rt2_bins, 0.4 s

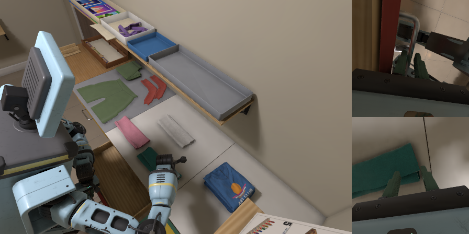R 504 -324 833, 21 0 -98, 0 -100 0, 46. L 122 -79 690, -22 -13 -97, -97 0 22, 18. Base. Camera 201 -669 1831, 44 49 -75, 77 -64 3

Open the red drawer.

0 128 128 128 128 128 128 149 120 128 128 129 130 129 216 128 128 128
